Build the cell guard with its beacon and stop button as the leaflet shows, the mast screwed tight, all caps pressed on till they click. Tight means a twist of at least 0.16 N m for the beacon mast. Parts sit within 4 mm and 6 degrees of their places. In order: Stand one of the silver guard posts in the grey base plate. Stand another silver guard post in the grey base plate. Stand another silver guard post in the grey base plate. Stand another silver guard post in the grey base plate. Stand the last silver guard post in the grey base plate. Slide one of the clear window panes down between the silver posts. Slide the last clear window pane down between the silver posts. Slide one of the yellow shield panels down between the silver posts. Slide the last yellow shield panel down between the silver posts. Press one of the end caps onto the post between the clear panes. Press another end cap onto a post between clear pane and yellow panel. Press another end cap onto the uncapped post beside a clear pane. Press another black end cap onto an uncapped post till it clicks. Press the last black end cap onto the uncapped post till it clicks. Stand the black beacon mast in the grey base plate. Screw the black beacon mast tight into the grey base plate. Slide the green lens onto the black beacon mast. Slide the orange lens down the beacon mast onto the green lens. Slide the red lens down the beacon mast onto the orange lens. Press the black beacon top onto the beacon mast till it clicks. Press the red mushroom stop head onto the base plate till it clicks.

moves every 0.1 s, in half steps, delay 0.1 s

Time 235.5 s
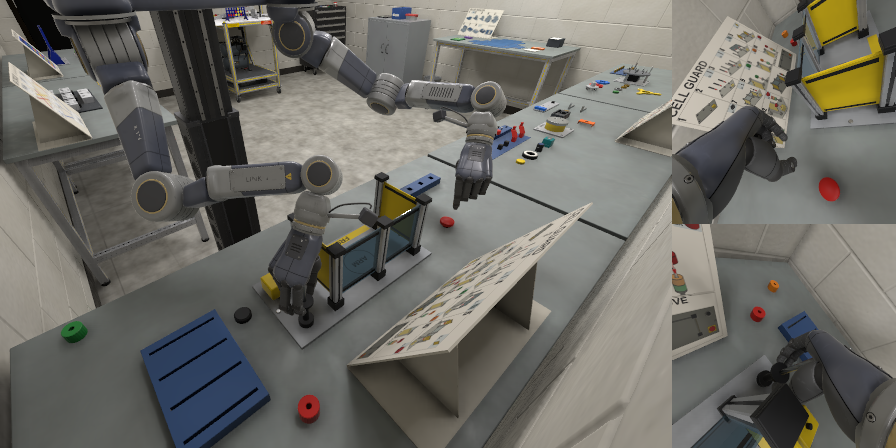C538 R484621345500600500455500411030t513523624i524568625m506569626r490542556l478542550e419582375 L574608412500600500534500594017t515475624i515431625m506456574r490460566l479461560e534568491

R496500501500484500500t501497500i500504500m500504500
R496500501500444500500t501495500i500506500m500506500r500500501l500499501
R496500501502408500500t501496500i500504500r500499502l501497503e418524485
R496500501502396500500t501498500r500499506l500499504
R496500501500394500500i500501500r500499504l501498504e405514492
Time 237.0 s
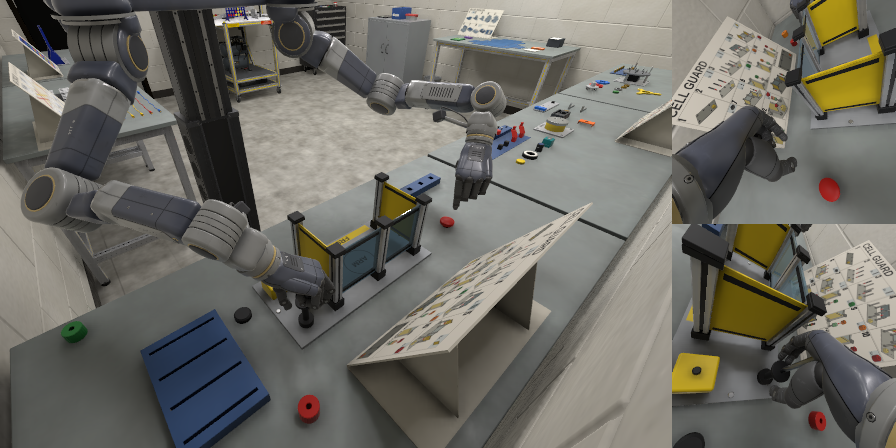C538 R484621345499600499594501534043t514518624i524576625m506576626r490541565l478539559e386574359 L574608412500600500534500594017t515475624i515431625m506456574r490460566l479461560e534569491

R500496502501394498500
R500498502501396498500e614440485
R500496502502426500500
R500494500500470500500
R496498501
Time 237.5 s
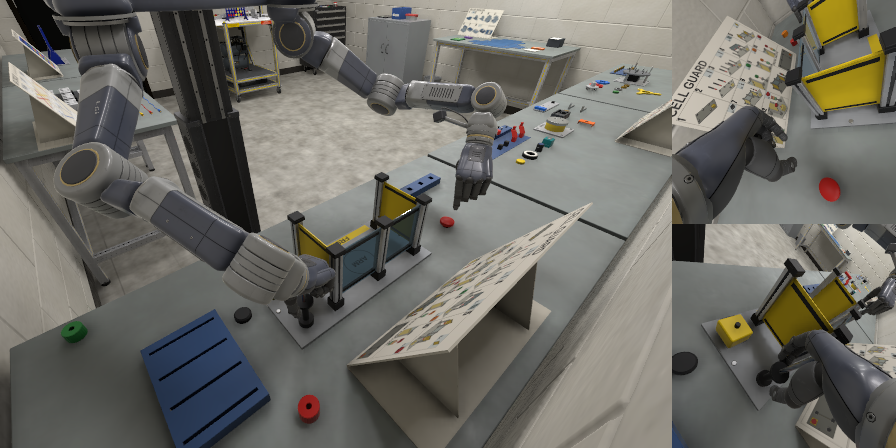C538 R484621345500600501539499592043t514518624i524576625m506576626r490541565l478539559e410561354 L574609412500600500534500594017t515475624i515431625m506456574r490460566l479461560e534569491

hold
R496500501500500500500
hold
Rt501505500i500495500m500494500
R499498502500496500500
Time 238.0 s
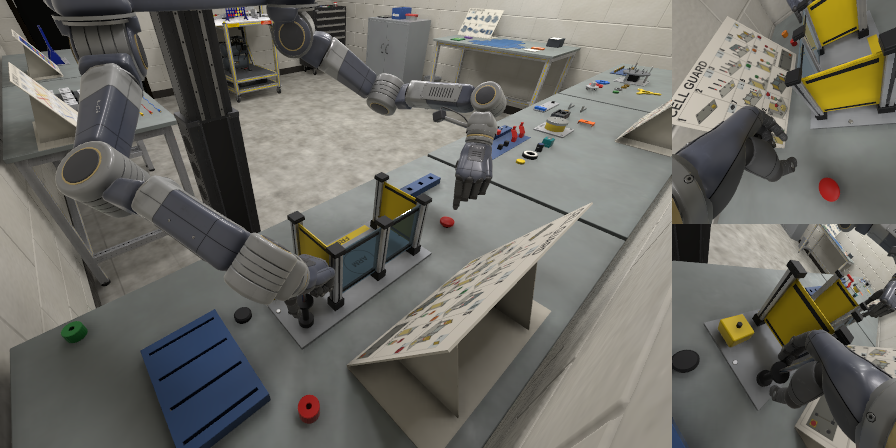C538 R484621345500600500538500592043t514518624i524575625m506575626r490541565l478539559e411561355 L574608412500600500534500594017t515475624i515431625m506456574r490460566l479461560e534569491

R496498501500494500500t500505500i500495500m500494500
R496498501500496498500t500504500i500495500m500494500
Rt500504500i500495500m500497500
R496500501t500502500i500499500m500498499
R496500501500512500500t501510498i499496499m500495498r500500499l501501499
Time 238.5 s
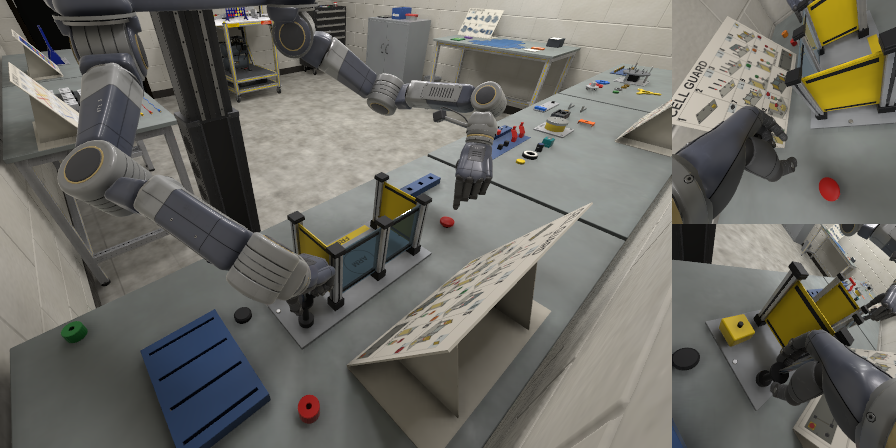C538 R484621345501600500535499594031t515523625i524569626m506569626r490541565l478539559e412561355 L574608412500600500534500594017t515475624i515431625m506456574r490460566l479461560e534569491

R496502499500552502500t501517496i499493498m500492497r500500497l501501497
R496500499499590502500t502519495i499492498m500491497
R496500501498604500500t502520495i499490498m499489497r500500497l501500497e394548513
R496500501500606498500t503519495m499489496r500500497
R496500501500600498500l500500498e432548533
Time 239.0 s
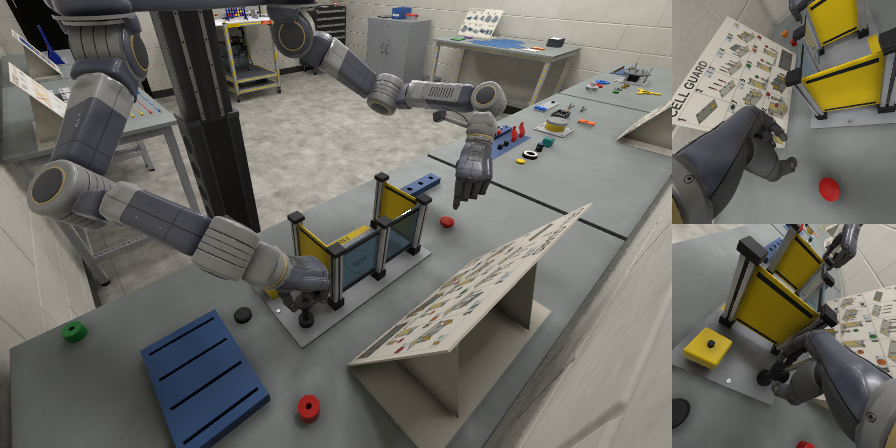C538 R484621345499600500586501552028t514525624i524569626m506568626r490541562l479540556e395569356 L574608412500600500534500594017t515475624i515431625m506456574r490460566l479461560e534569491

R498502500500594500500i498490497r500500497l500500498e456552541
R498500500500592500500
R498500500500592500500r500501497l500501498
R498500500500596500500
R498500500498598500500
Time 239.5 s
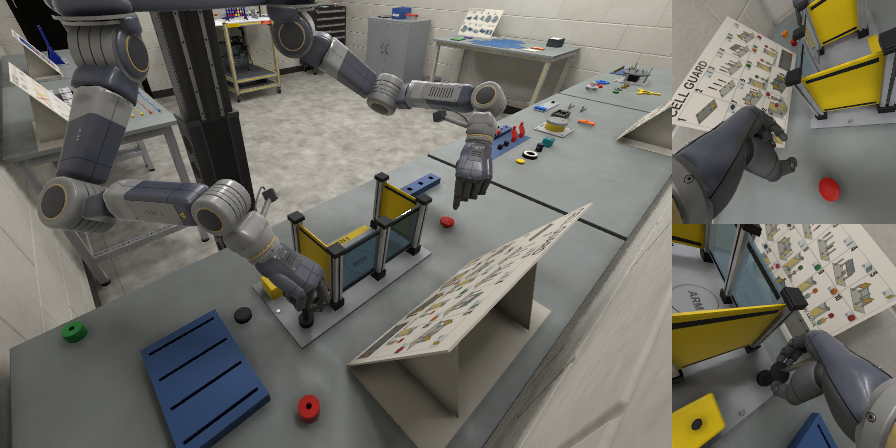C538 R484621345500600501594501465028t515525624i524568625m506568625r490541558l479540553e383582366 L574608412500600500534500594017t515475624i515431625m506456574r490460566l479461560e534569491

R498500500498602500500r500501499l500501499
R498500500500606500500e571514520
R498500500500606502500
R498500500499606502500m500490497r500501499l500501499
R498500500499606502500e601478502
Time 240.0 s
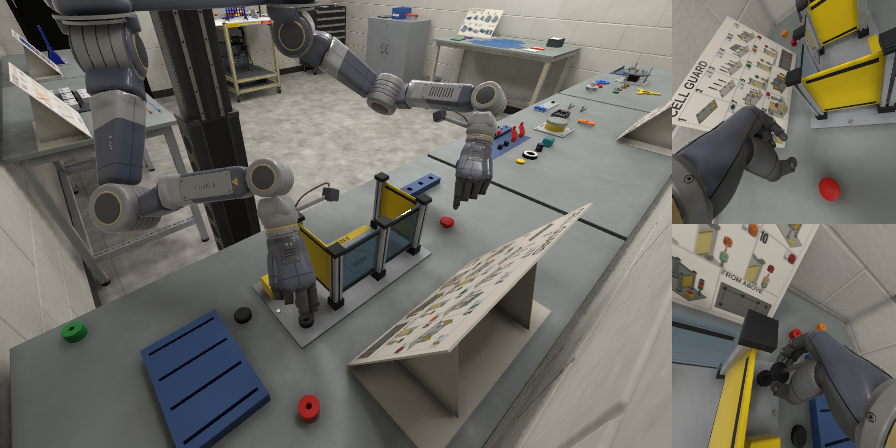C538 R484621345501600501523501403028t515525624i524568625m506567625r490542557l478541551e398588374 L574608412500600500534500594017t515475624i515431625m506456574r490460566l479461560e534568491

R498500500500606502500
R498498500500584502500
R498498500500540502500
hold
hold
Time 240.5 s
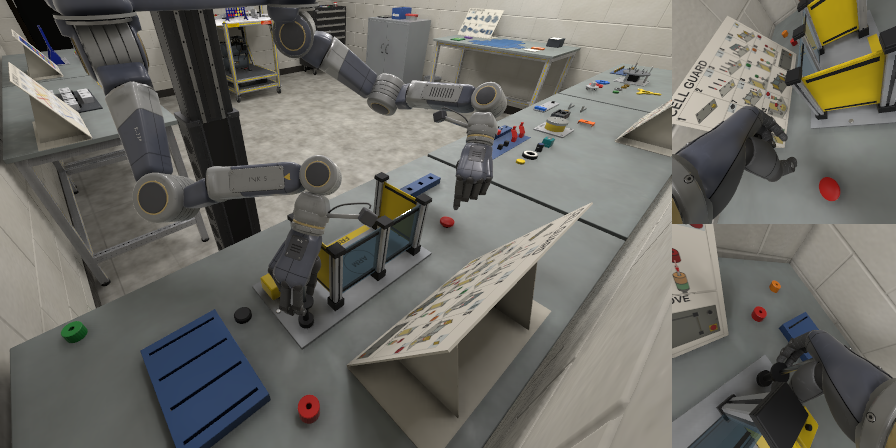C538 R484621345500600500457500410028t514524624i524568625m506567625r490543556l478542551e418583376 L574609412500600500534500594017t515475624i515431625m506456574r490460566l479461560e534569491

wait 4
R498496500
hold
hold
R498498500500504500500t502515496i499493498m500493497
R498498500500508500500t501505499i500498499m500497499
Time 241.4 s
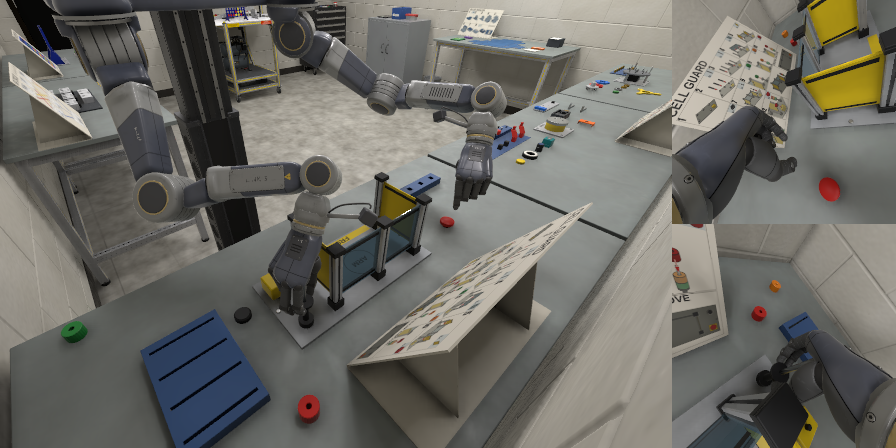C538 R484621345500600501457501410028t514524624i524568625m506567626r490543556l478542551e418583376 L574608412500600500534500594017t515475624i515431625m506456574r490460566l479461560e534569491

Rt500499500i500501500m500501500
R498498500500494500500t500498500i500502500m500502500
R498498499500456498500t501497500i500503500m500503500
R496498499500416498500t501496500i500504500m500504500e423522486
R494500501500398500500t501495500i500505501m500506500r500498504l501498503
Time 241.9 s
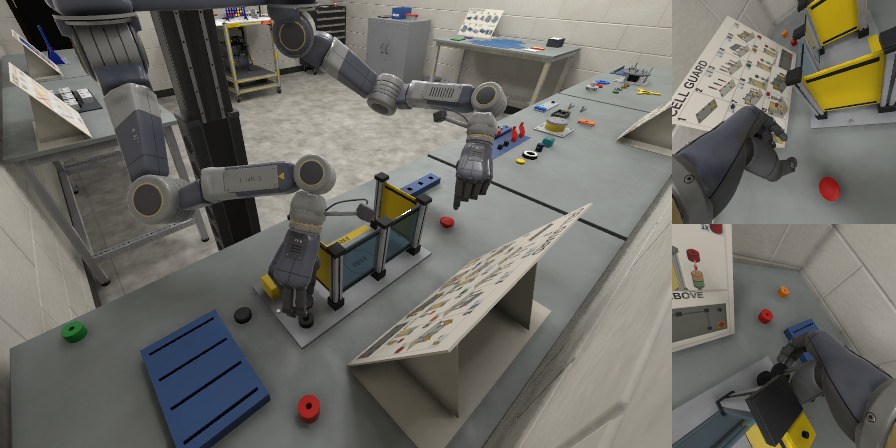C538 R485621345500600500476500403035t515521625i524571625m506571626r490543556l478542551e416584375 L574609412500600500534500594017t515475624i515431625m506456574r490460566l479461560e534569491

R496500501500394500500t500497500r500499504l501497504e405518492
R499500502500394498500t500499500i500502500r500498507l500499504
R499500502500394498500l500499502e419500489
R497500503502394500500r500499505l500500502
R496498499502396500500r500500502
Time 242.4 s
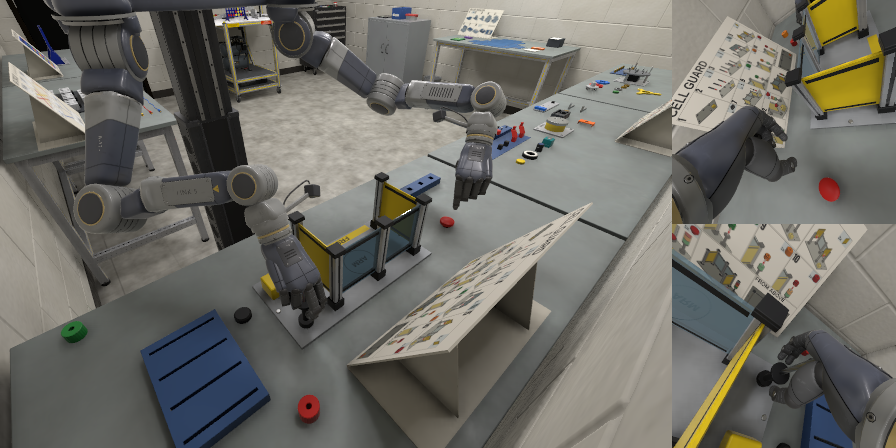C538 R484621345499600500569500428043t515517625i524575625m506576626r490540563l478540555e391588373 L574609412500600500534500594017t515475624i515431625m506456574r490460566l479461560e534569491

R498498499501402498500r500500502l500500502
R498500499501406498500
R498500499502408500500l500500502
R498498499502408500500
R498496500502406500500l501499502
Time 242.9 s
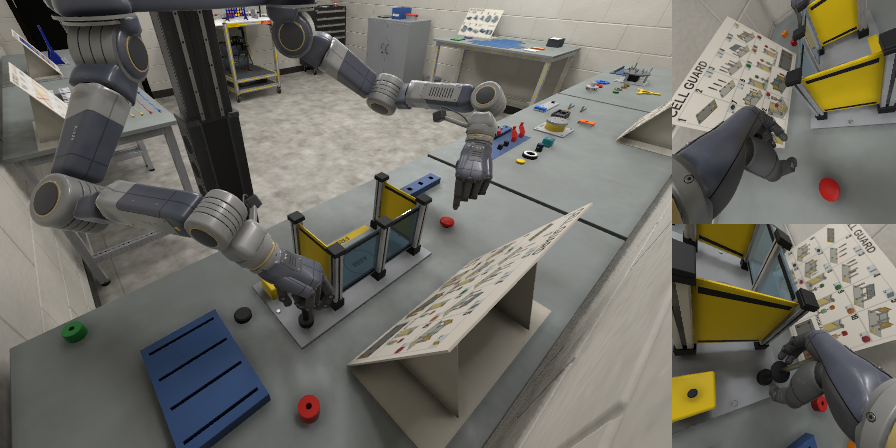C538 R484621345499600499599501511043t515517625i524575625m506576626r490540566l478540558e384578363 L574608412500600500534500594017t515475624i515431625m506456574r490460566l479461560e534569491

R500496500501400498500
R500496502501396498500e593442469
R500496502502394500500
R500496500501414498500
R499496502501456498500
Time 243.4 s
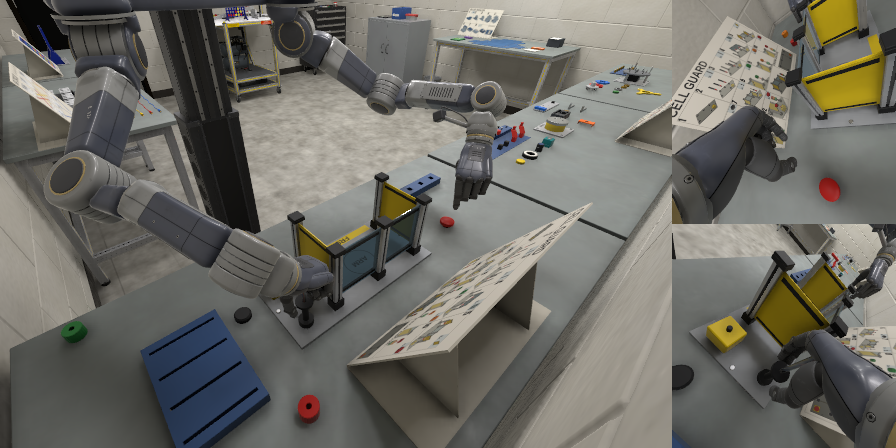C538 R484621345500600500548500588043t515517625i524575625m506576626r490540566l479539560e405565355 L574608412500600500534500594017t515475624i515431625m506456574r490460566l479461560e534568491

R497498503
hold
hold
hold
hold
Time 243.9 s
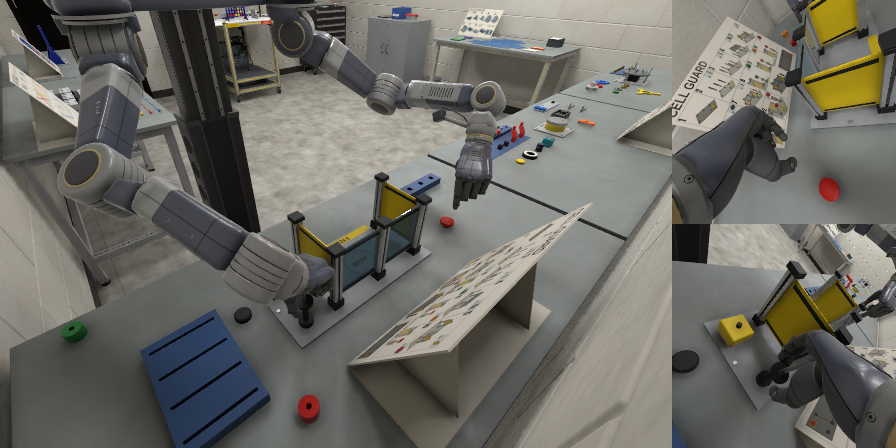C538 R484621345500600501538499592043t515517625i524575625m506576626r490540566l479539560e411562355 L574608412500600500534500594017t515475624i515431625m506456574r490460566l479461560e534569491

hold
hold
R497500503500496500500t500504500i500497500m500496500
R496500501500492500500t500506500i500495500m500494500
R498498500i500495500m500494500
Rt500505500i500495500m500494500
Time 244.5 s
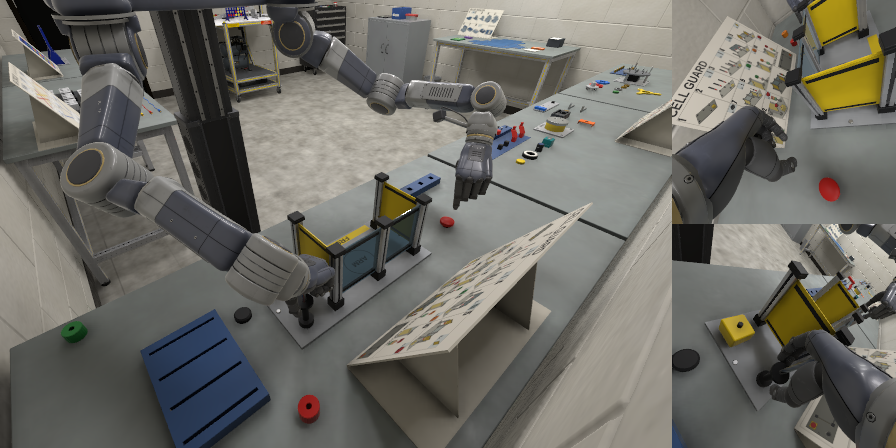C538 R484621345500600501536499593037t515521625i524572625m506573626r490540566l479539560e412561355 L574608412500600500534500594017t515475624i515431625m506456574r490460566l479461560e534569491

Rt500505500i500495500m500494500
R496498501498508500500t500501500i500499500m500499499
R496500501498544500500t500508498i499497499m500496498r500500499l500501499
R496502501500584500500t501515496i499494498m500493497r500500497l500500497e407544500
R496500501500602500500t503519495i498491498m500491497l501500497
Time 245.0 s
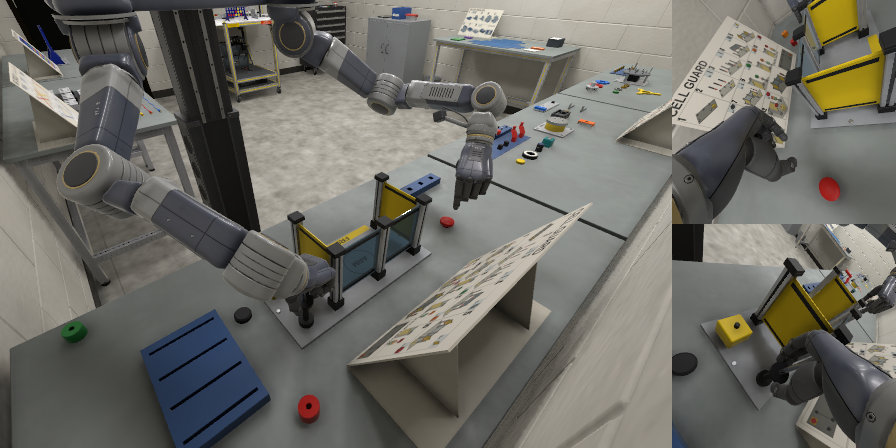C538 R484621345499600500548501588031t514523625i524569625m506569625r490540566l479539560e408564355 L574609412500600500534500594017t515475624i515431625m506456574r490460566l479461560e534568491

R496500501500604500500r500500497l501500497
R496500501500600500500t503518495i499490498m500490497r500500497l501501497
R497500503500596500500
R499500502500594500500r500500497l500500498
R499500502500592500500l500500498
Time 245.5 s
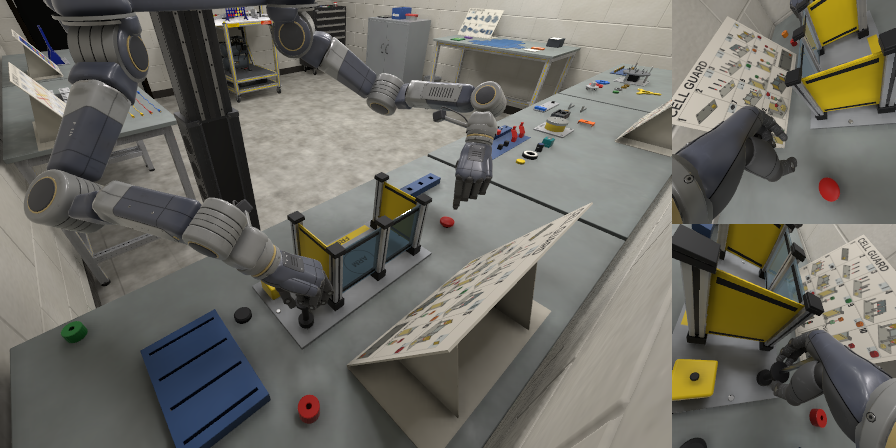C538 R484621345499600500599501512028t514525624i524569625m506568625r491540561l479540555e385576361 L574608412500600500534500594017t515475624i515431625m506456574r490460566l479461560e534569491

R499500502500594500500t504518495r499500497l500500498
R499500502498598500500e528534532
R499500502499600502500
R499500502499604502500r500501499l500501499
R500500500499606502500e585504511
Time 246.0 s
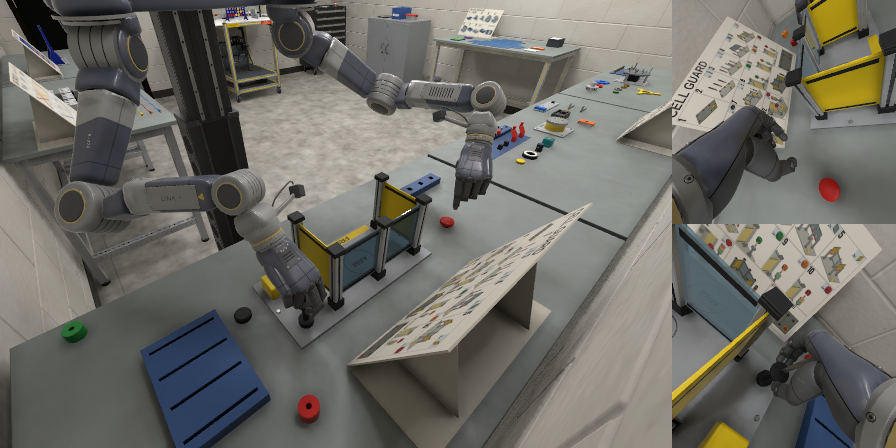C538 R484621345501600501570500429028t514525624i525568625m506568625r490540558l479540552e388586370 L574608412500600500534500594017t515475624i515431625m506456574r490460566l479461560e534569491

R500500500499606502500
R498498500499608502500t504519495r500502499l500501499
R498498500500608502500e607474507
R500498502500590502500
R499498502499548502500
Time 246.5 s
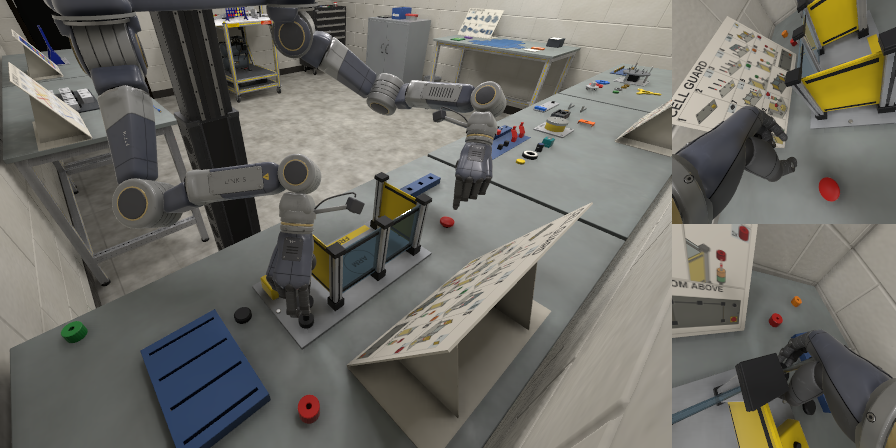C538 R484621345501600501477501403028t514524624i524567625m506567625r490542556l478541551e412585374 L574609412500600500534500594017t515475624i515431625m506456574r490460566l479461560e534569491

hold
R498498500500502502500
hold
hold
R500498500500504502500t503512498i499495499m500495499
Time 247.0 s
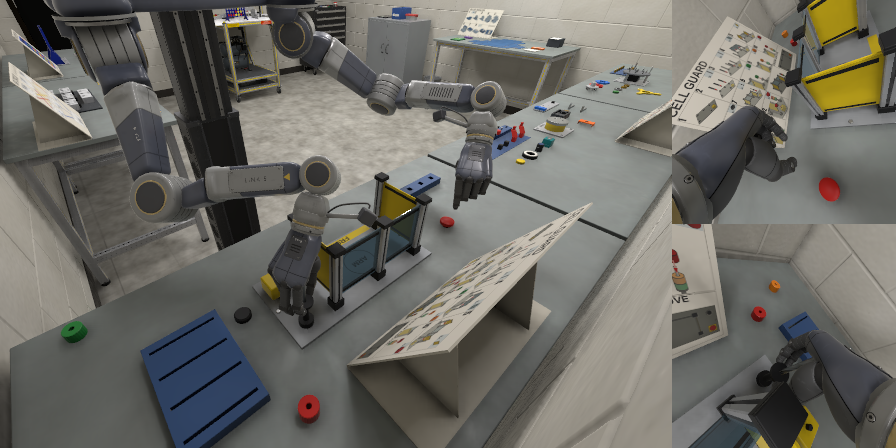C538 R484621345501600500457500410028t514524624i524567625m506567625r490542556l478542551e418583375 L574608412500600500534500594017t515475624i515431625m506456574r490460566l479461560e534569491

R498498500500506502500t501502500i500499500m500499500
Rt500499500i500501500m500501500
R498498500500494502500t501498500i500503500m500502500
R498500500500456500500t501497500i500504500m500503500
R498500500500416500500t501494500i500506500m500507500r500499501l500499501e424520485
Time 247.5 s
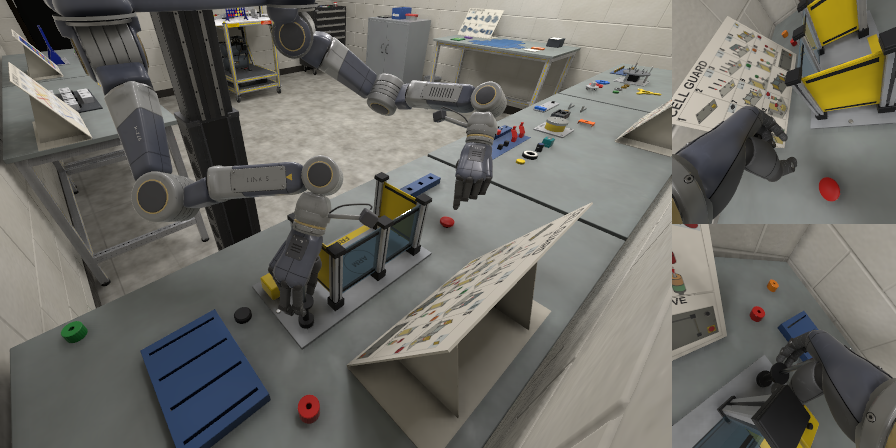C538 R484621345500600500456500410033t513522624i525569626m506569626r490542556l478542551e419582375 L574609412500600500534500594017t515475624i515431625m506456574r490460566l479461560e534569491

R494500501502398500500t501496500m500507499r500497503
R494500501502394500500t501498500i499503500m500504500r500499506l501498505e405516490
R497500503500394500500m500501500r500500505l501499504
R499500502500394500500t500501500r500499503e419496489
R498500500500394498500r500500502l500500502
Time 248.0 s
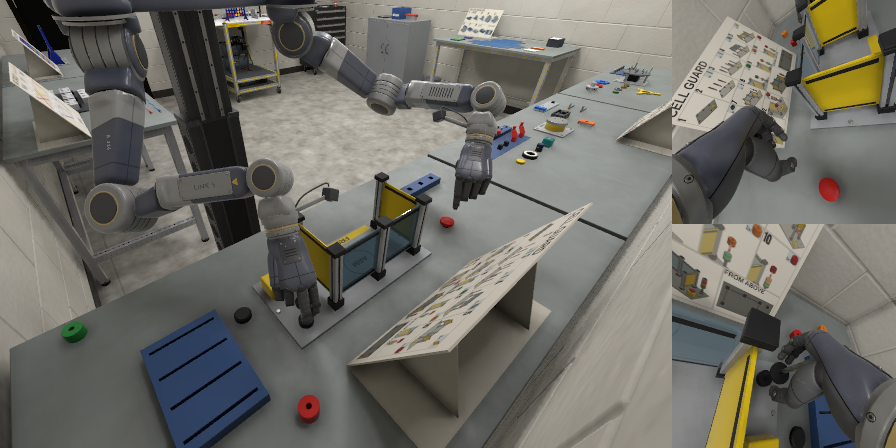C538 R484621345500600500545501410044t515517624i524575626m506576626r490540562l479540555e395587372 L574608412500600500534500594017t515475624i515431625m506456574r490460566l479461560e534569491

R498498499500396498500r500500502
R496500499502402500500r500501503l500500502e466454455
R496500499502406500500r500500502l500500502
R497498497502408500500r500500502
R500498498502408500500l500500501
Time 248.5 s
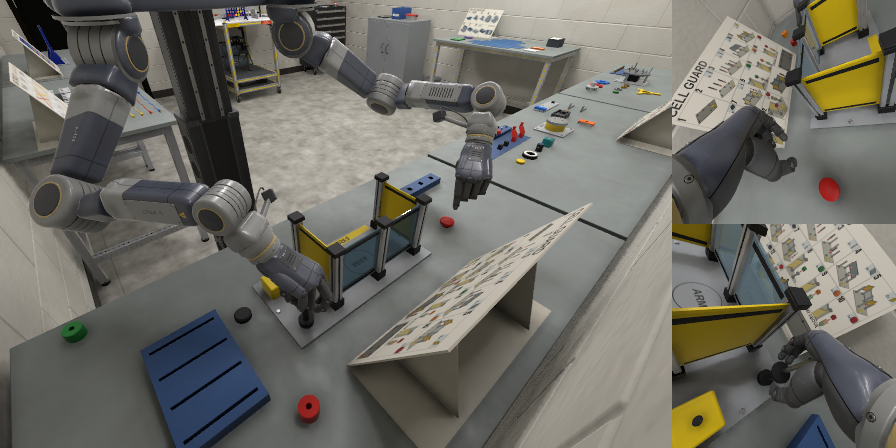C538 R484621345499600499599501486043t515518624i524575626m506576626r490540565l478540558e383578363 L574608412500600500534500594017t515475624i515431625m506456574r490460566l479461560e534569491

R500498500502406500500l500500501
R500496500502400500500
R500496500501396498500
R500496502501394498500
R499496502502414500500
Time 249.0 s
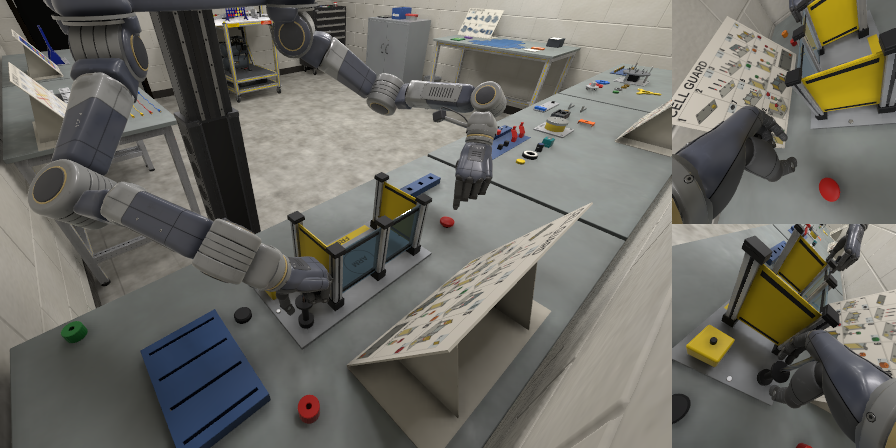C538 R484621345499600500571501570043t515518624i524575626m506576626r490540566l478539559e398568355 L574608412500600500534500594017t515475624i515431625m506456574r490460566l479461560e534569491

R499496502500456500500
hold
R496498501
R496498501500500500500
hold
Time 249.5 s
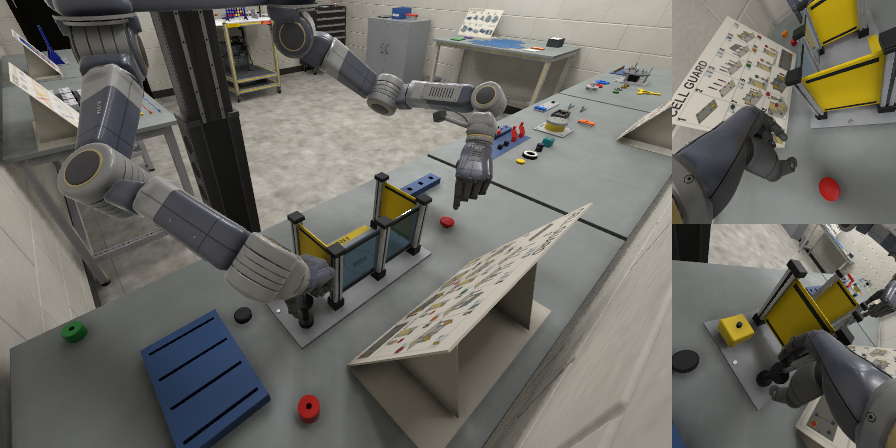C538 R484621345500600500538500592043t515518624i524575626m506576626r490540566l478539559e411562355 L574608412500600500534500594017t515475624i515431625m506456574r490460566l479461560e534569491

hold
R498500500500496500500t500505500i500494500m500494500
R498498500500494500500
Rt500505500i500494500m500494500
Rt500504500i500494500m500494500
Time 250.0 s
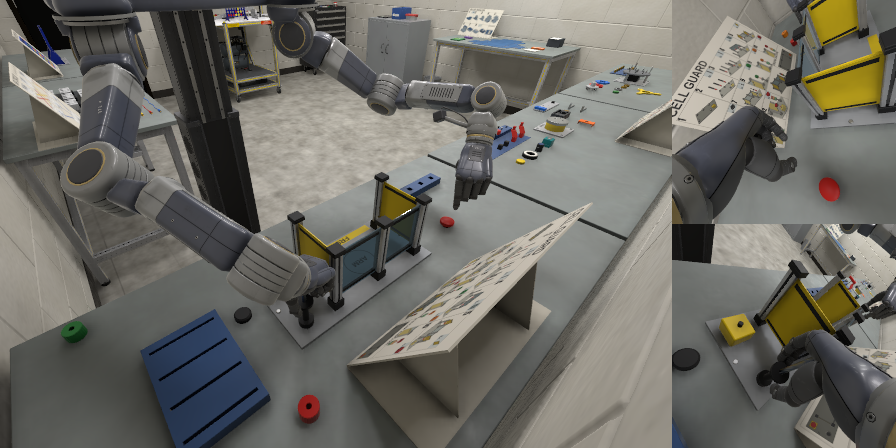C538 R484621345500600500536500593035t515522625i524571626m506572626r490540566l478539559e413561355 L574609412500600500534500594017t515475624i515431625m506456574r490460566l479461560e534569491

R496500501t500499500i500499500m500494500
R496500501500506500500t500503499i500497499m500498499e493496498
R496500501500544500500t501511497i499494498m500496497r500500498l501500499e449518494
R496500499498584500500t502519496i499491498m500494497r500500497l501500497
R494500499500602500500t502520495i499490498m500492497
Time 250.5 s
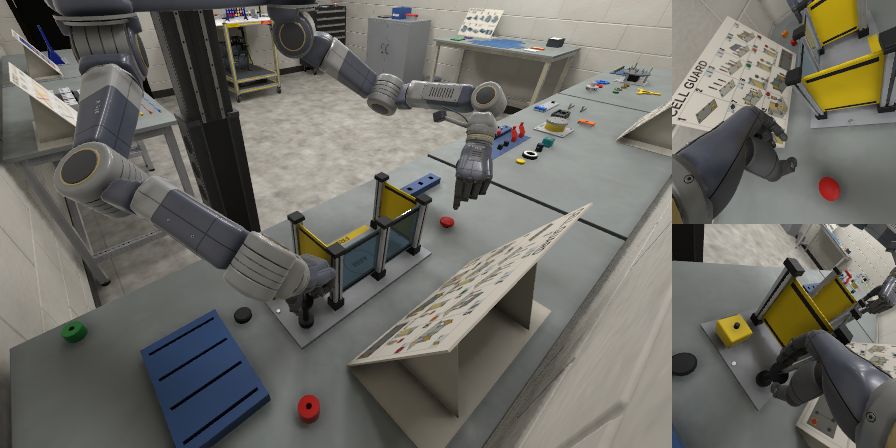C538 R484621345499600500548500588030t514523624i524568625m506568625r490540566l478539559e408563354 L574609412500600500534500594017t515475624i515431625m506456574r490460566l479461560e534569491

R494500501500606498500t503518495r500500497l501500497e406546520
R497500503500600500500t503517496i498489497m500491497r500500497e428550534
R499500502500594500500t504517496l500500498
R499500502500592500500r500500497l500500498
R499500502498592500500
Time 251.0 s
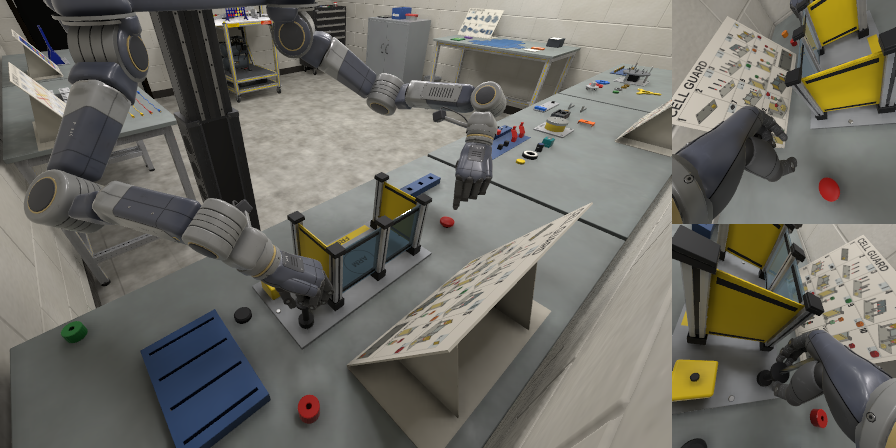C538 R484621345499600501599500512028t514525624i524568625m507568625r491540561l479540555e385576361 L574608412500600500534500594017t515475624i515431625m506456574r490460566l479461560e534569491

R499500502498594500500r499500497l500501498
R498500500498598500500
R498500500498602500500
R499500502499604502500t504518495r500501499l500501499
R498500500500606502500
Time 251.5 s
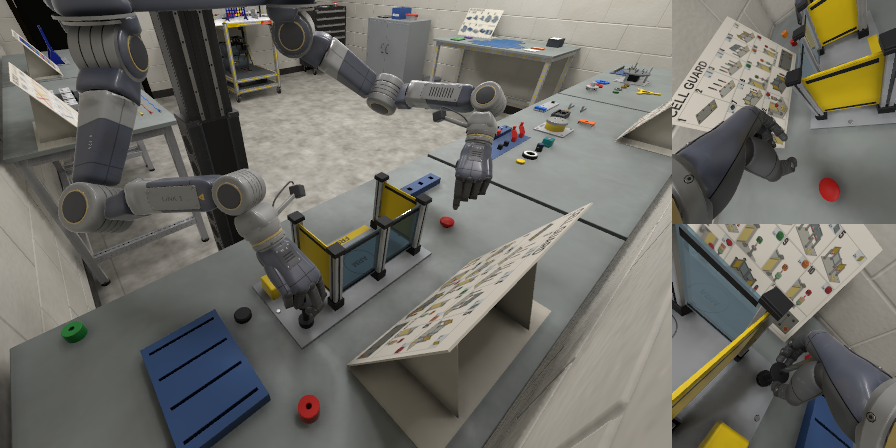C538 R484621345501600501570500429028t514524624i524568625m507568625r490540558l479541552e388587371 L574608412500600500534500594017t515475624i515431625m506456574r490460566l479461560e534569491

R498500500499606502500e594490504
R498500500499606502500r500501499l500501499
R500500500499608502500
R499498502499590502500
R499498502499548502500t505519495i498492498m499493498r500502499
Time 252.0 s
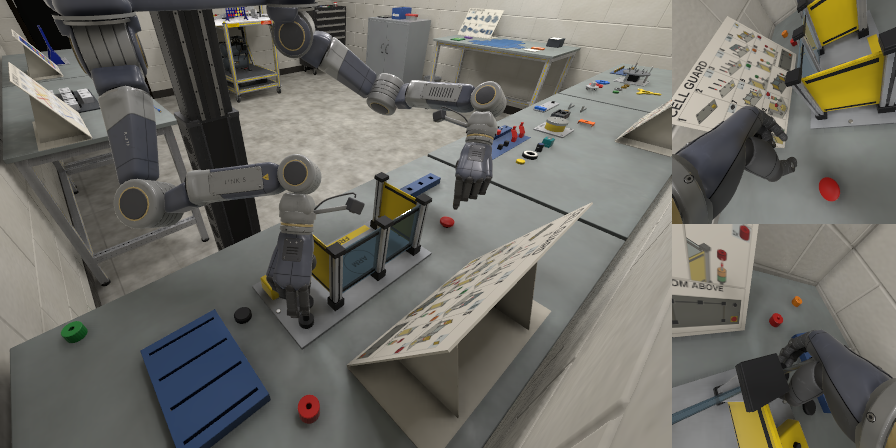C538 R484621345501600501477501403028t514524624i524567625m506567625r490541557l478542551e412585375 L574608412500600500534500594017t515475624i515431625m506456574r490460566l479461560e534569491

hold
R498498500500502502500
hold
hold
R498498500500504500500t502512498i500494499m500496499
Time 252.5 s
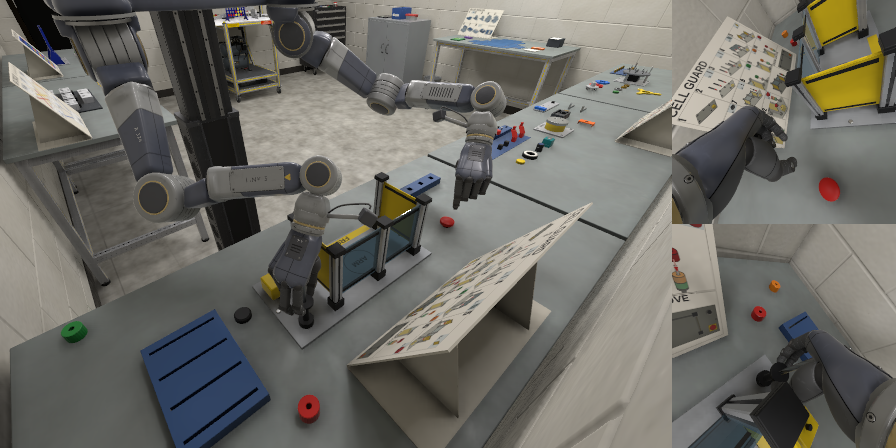C538 R484621345500600500457500410029t515524624i523568625m505567625r490543556l478542551e419583376 L574608412500600500534500594017t515475624i515431625m506456574r490460566l479461560e534569491

R498498500500508500500t500502500i500499500m500499500
Rt500499500i500501500m500501500
R498500500500494500500t501498500i499503500m500502500e496496493
R498500500500456500500t501497500i500504500m500503500e460510487
R498500500500416500500t501495500i500506500m500506500r500499501l500499501
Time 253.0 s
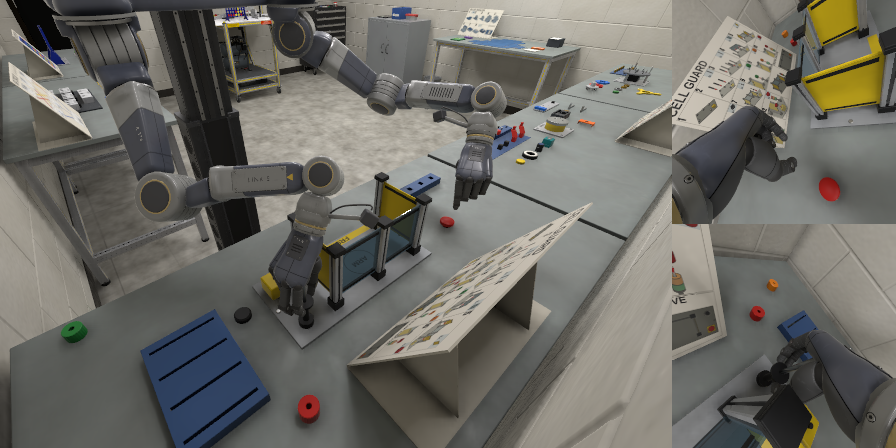C538 R484621345500600500456500410033t514522624i523570626m505569626r490543556l478542551e419583376 L574609412500600500534500594017t515475624i515431625m506456574r490460566l479461560e534569491

R496500501502398500500t500496500m501506500r500499502l501497503e405524490
R494498501502394500500t500498500r500498506l501497504
R496500501500394498500m501501500r500499504l501499505e408510493
R498500500500394498500l500500503
R498500500502394500500r500498503l500500502
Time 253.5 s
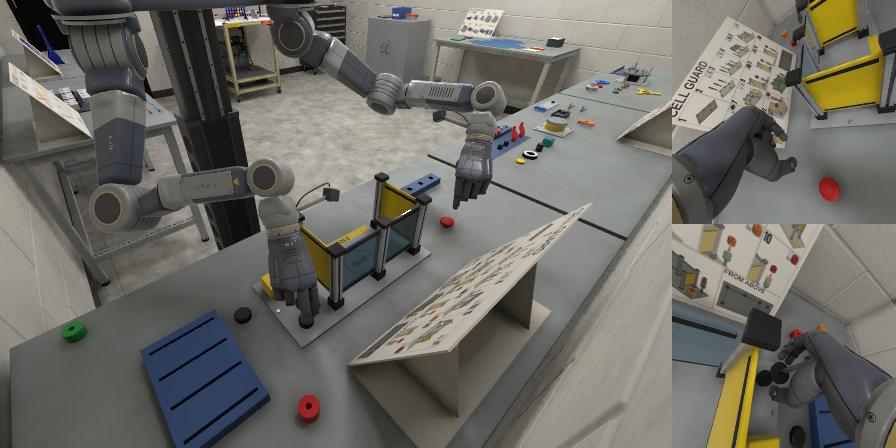C538 R484621345500600500544500410043t515518624i523576626m506576626r490541561l479539555e395588373 L574608412500600500534500594017t515475624i515431625m506456574r490460566l479461560e534569491

R498498500501394498500r500498503l500500502e446470466
R496498499501400498500r500499503
R496498499501406498500l500500502
R498498499501408498500r500501502
R498498499502408500500
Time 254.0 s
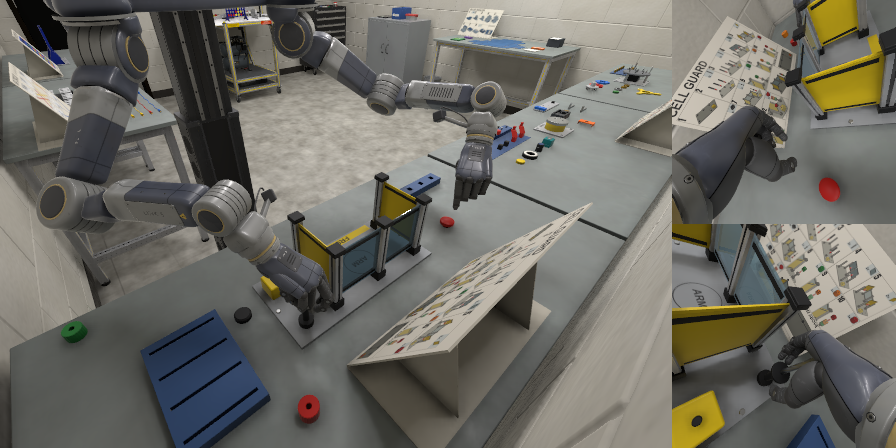C538 R484621345499600500599501486043t515518624i523576626m507576626r490539564l478539558e383580365 L574608412500600500534500594017t515475624i515431625m506456574r490460566l479461560e534569491

R500498500502406500500
R500498500501400498500
R500496500501396498500
R500496502500394498500e611438482
R500496502500414498500
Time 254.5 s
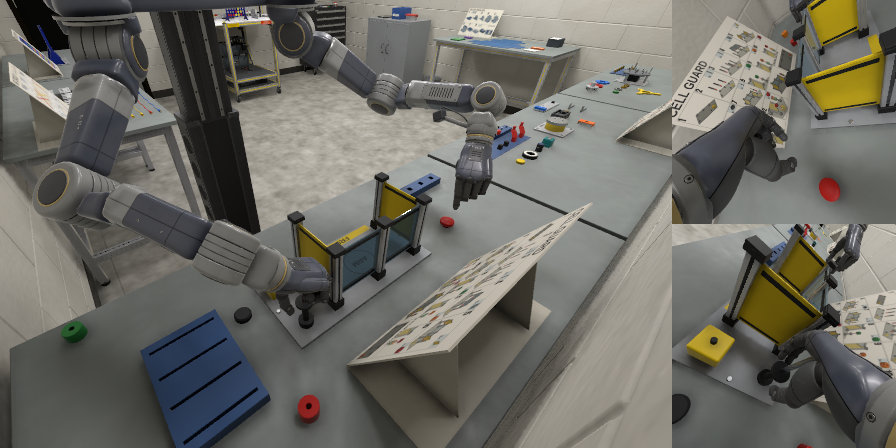C538 R484622345500600500571500570043t515518624i523576626m507576626r490540566l478539559e399569356 L574608412500600500534500594017t515475624i515431625m506456574r490460566l479461560e534569491

R499496502500456500500
hold
hold
hold
hold
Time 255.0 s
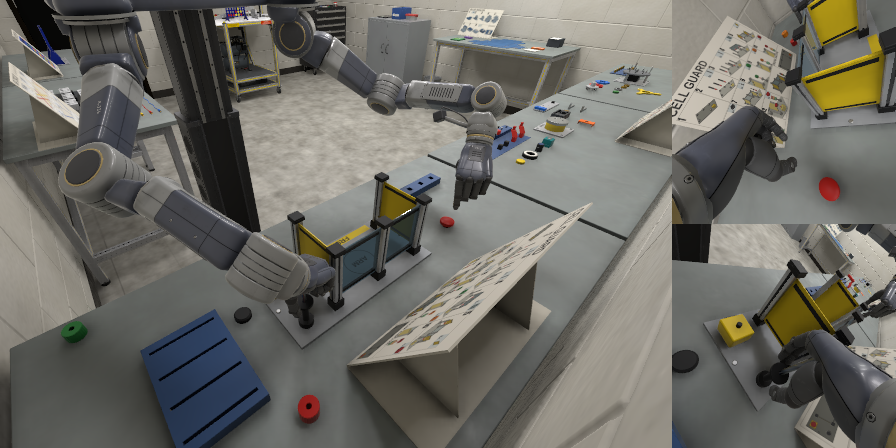C538 R484621345500600500538500593043t515518624i523576626m507576626r490540566l478539559e411562355 L574608412500600500534500594017t515475624i515431625m506456574r490460566l479461560e534569491

R498500500500496500500t500504500i500496500m500496500
R498498500500494500500t500505500i500494500m500494500
Rt500505500i500494500m500494500
R496498501500498500500t500504500i500494500m500494500
R496500501t500504500i500494500m500494500
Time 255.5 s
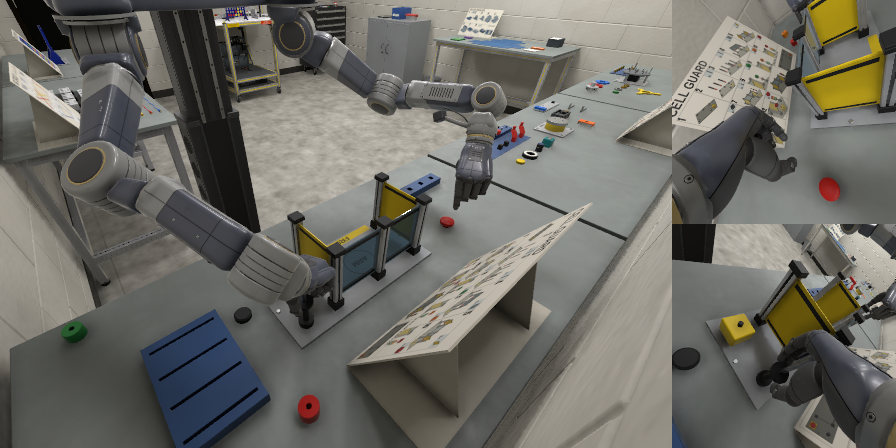C538 R484621345500600500536500593034t515522624i523571626m507570626r490540566l478539559e413561355 L574609412500600500534500594017t515475624i515431625m506456574r490460566l479461560e534569491

R496500501500506500500t500504499i500497499m500497499
R496500501500540500500t501513497i499493498m499494497r500500498l501500498
R496502499500578500500t502522494i499490497m499491496r500500497e413542498
R496500499500594498500t503523493i499489497m499490496l501501497
R496500501500596500500t503523494i498488497m500488496r500500497
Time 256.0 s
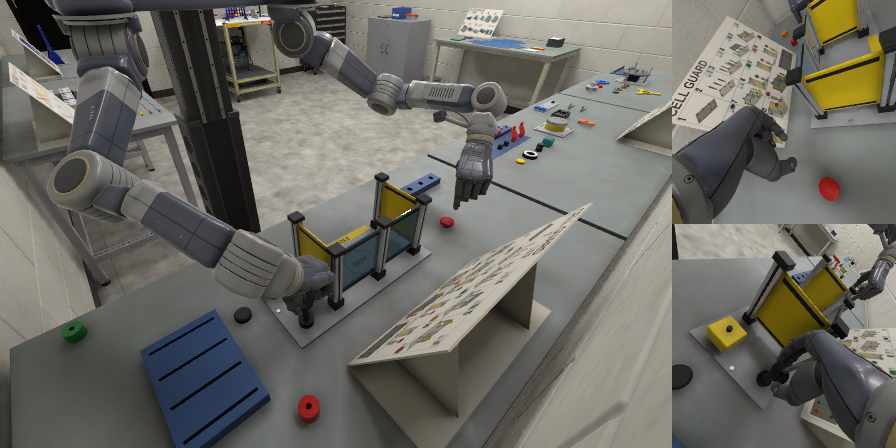C538 R484621345499600500561500579029t515524624i524568626m506568625r490540564l479539558e403566355 L574609412500600500534500594017t515475624i515431625m506456574r490460566l479461560e534569491

R496500501500596500500i498487497r500500497l500500498
R498500500500596500500l500500498e439532527
R498500500500594500500i498487496r500500497l500500498
R497500503498592500500
R499500502498592500500t504523493r500501497l500501498
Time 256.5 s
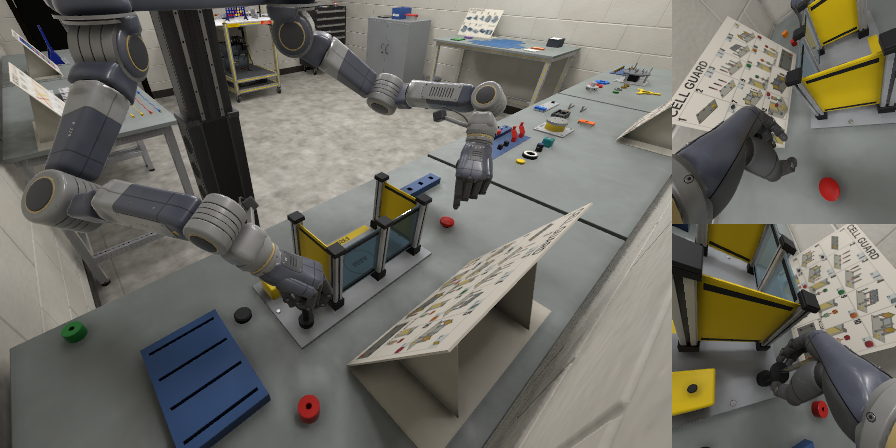C538 R484621345500600501600500500028t514525624i524568626m506568625r491540560l479540554e383577362 L574608412500600500534500594017t515475624i515431625m506456574r490460566l479461560e534568491

R498500500500590500500
R498498500500562500500
Rr499501499l500501498
hold
R498500500500500500500
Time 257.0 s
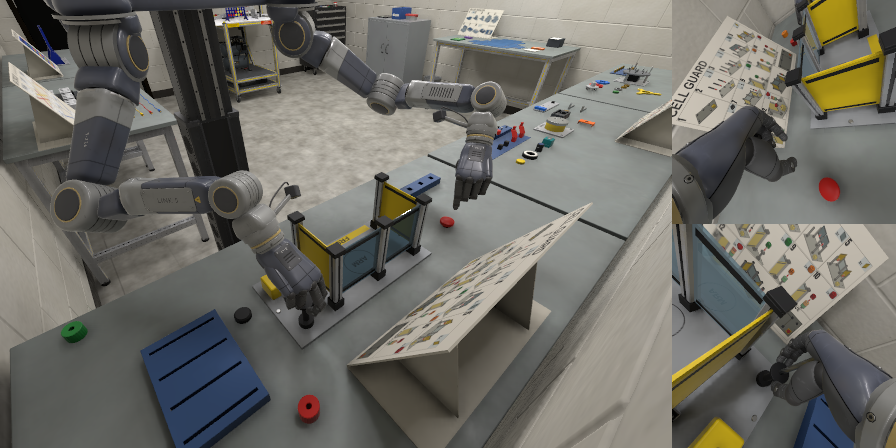C538 R484621345500600500581500442028t515525624i524568625m506567625r490541557l478541552e385584369 L574609412500600500534500594017t515475624i515431625m506456574r490460566l479461560e534568491

Rr500502499
R498498500500512500500
R498498500500526500500
R499500502500534500500
R499498502500536500500
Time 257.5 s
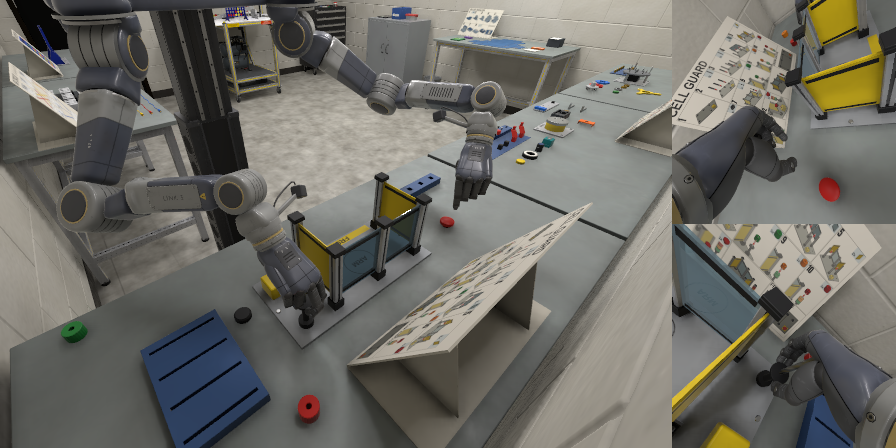C538 R484621345500600501573500432028t515524624i524568625m506567625r490543556l478542550e387585370 L574608412500600500534500594017t515475624i515431625m506456574r490460566l479461560e534568491

R498498500500534500500e525502500
R498500500500534500500
R498498500498534500500
R498498500498534500500
R498500500500534500500
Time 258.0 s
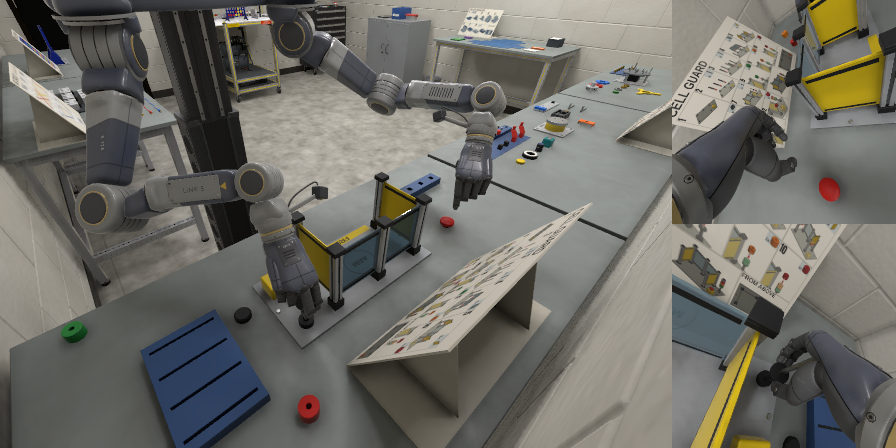C538 R484621345500600500547500412028t515524624i524568625m506567625r490543556l478542550e393587372 L574608412500600500534500594017t515475624i515431625m506456574r490460566l479461560e534569491

R498498500500534500500
R498498500500534502500
R498498500500536500500
R498498500500536500500e534490496
R499498502500534500500
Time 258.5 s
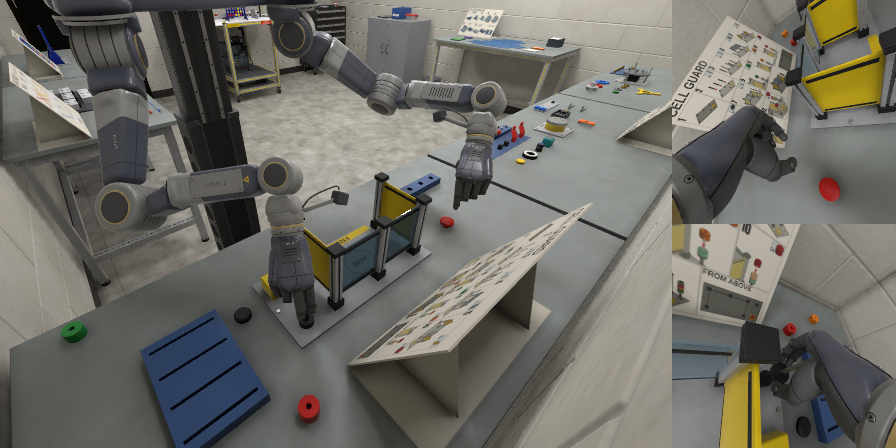C538 R484621345500600500515500401028t515524624i524567625m506567625r490543556l478542550e401587373 L574608412500600500534500594017t515475624i515431625m506456574r490460566l479461560e534569491

R499498502500534500500
R498498500500534500500
R498498500500534500500
R498498500500534500500
R498498500500534500500
